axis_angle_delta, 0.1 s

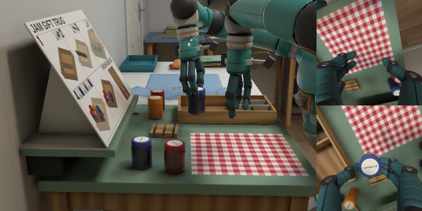R 471 18 139, -16 8 -98, 38 92 1, 39, tips 0 -28 144, 12 29 146, -12 28 146. L 378 185 138, 0 0 -100, 39 92 0, 58, tips 0 38 145, 12 -36 147, -12 -37 147. Base. Camera 508 1115 427, 6 -95 -29, -100 -6 -1

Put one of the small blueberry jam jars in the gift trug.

right position: -3.3 -5.1 0.4; rotation: -0.21 0.97 0.10 0.6; gripper: 2.5; thumb: 0.0 2.9 -1.1; index: 0.0 -2.5 -0.8; middle: 0.0 -2.4 -0.8
left position: 0.0 0.0 0.0; rotation: 0.94 0.32 0.12 0.1; gripper: 5.8; thumb: 0.0 0.0 0.0; index: 0.0 -0.1 0.0; middle: 0.0 0.0 0.0
base: 0.0 0.0 0.0
